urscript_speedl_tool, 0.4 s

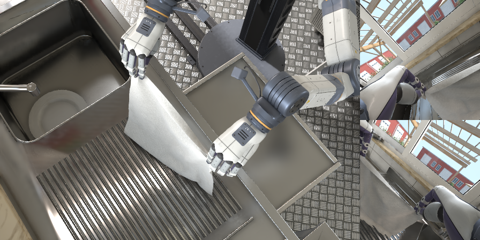R -79 877 438, -18 91 -38, -49 -42 -76, 0, tips 13 48 124, 22 51 126, 4 53 129, -12 47 122, -28 48 109. L 94 874 213, -29 92 -27, 67 39 63, 0, tips 15 -45 123, 22 -50 126, 4 -49 127, -13 -47 121, -28 -49 109. Camera 2056, 2 94 34, 100 -2 0

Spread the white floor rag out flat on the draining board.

speedl(in_tool([0.004, 0.036, -0.074, -0.02, -0.01, -0.01]), a=5) # right
rq_move(255) # right
set_thumb([0.000, 0.000, 0.000]) # right
set_index([0.000, 0.000, 0.000]) # right
set_middle([0.000, 0.000, 0.000]) # right
set_ring([0.000, 0.000, 0.000]) # right
set_little([0.000, 0.000, 0.000]) # right
speedl(in_tool([0.004, -0.033, -0.079, 0.07, -0.01, -0.03]), a=5) # left
rq_move(254) # left
set_thumb([0.000, 0.000, 0.000]) # left
set_index([0.000, 0.000, 0.000]) # left
set_middle([0.000, 0.000, 0.000]) # left
set_ring([0.000, 0.000, 0.000]) # left
set_little([0.000, 0.000, 0.000]) # left
